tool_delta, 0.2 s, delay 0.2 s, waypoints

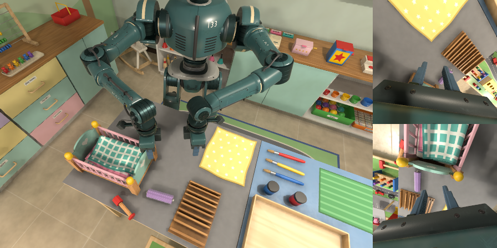R -112 646 341, 0 99 -11, -9 11 99, 39. L 56 647 357, 1 99 -10, 9 -11 -99, 38. Base. Camera 846, 3 81 59, 100 -4 0

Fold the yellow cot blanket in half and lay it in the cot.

R499500500500500500500 L500500500500500500500
